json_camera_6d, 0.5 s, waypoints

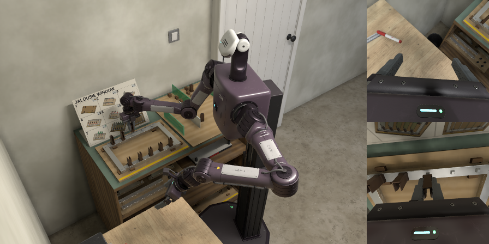R -315 34 2082, 3 77 63, 82 -38 43, 15. L -89 314 1458, -60 49 63, 27 -61 74, 110. Base. Camera 1425, -2 -78 -63
{"right": {"position": [-0.315, 0.034, 2.082], "rotation": [-0.571, -0.507, 0.646, 0.821, -0.378, 0.429], "gripper": 0.015}, "left": {"position": [-0.089, 0.314, 1.458], "rotation": [-0.751, -0.616, -0.237, 0.268, -0.613, 0.744], "gripper": 0.110}, "base": [0.000, 0.000, 0.000]}

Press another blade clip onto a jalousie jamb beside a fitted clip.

{"right": {"position": [-0.314, 0.055, 2.100], "rotation": [-0.572, -0.508, 0.645, 0.820, -0.378, 0.430], "gripper": 0.000}, "left": {"position": [-0.088, 0.313, 1.458], "rotation": [-0.751, -0.617, -0.238, 0.268, -0.613, 0.743], "gripper": 0.110}, "base": [0.000, 0.000, 0.000]}
